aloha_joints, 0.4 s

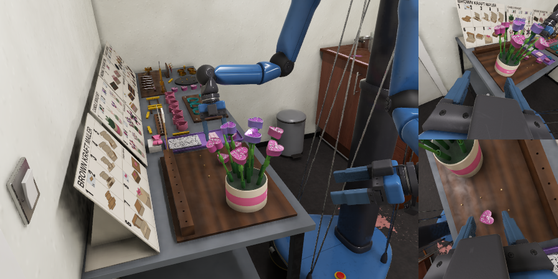R joints -1 14 85 27 -94 -67, 536 -103 125, 6 45 -89, 95 -29 -9, 57. L joints 57 4 91 70 -103 -90, 438 391 205, 66 -66 -36, -71 -71 0, 73. Torso joints 839. Base. Camera 899 829 660, -30 -83 -48, -93 37 -6
[0.992, 0.078, 1.581, 1.214, -1.792, -1.565, 0.77, -0.025, 0.245, 1.484, 0.472, -1.642, -1.177, 0.60, 0.839, 0.000, 0.000, 0.000]

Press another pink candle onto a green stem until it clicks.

[0.992, 0.079, 1.578, 1.214, -1.792, -1.566, 0.77, 0.027, 0.180, 1.438, 0.519, -1.560, -1.439, 0.60, 0.839, 0.000, 0.000, 0.000]
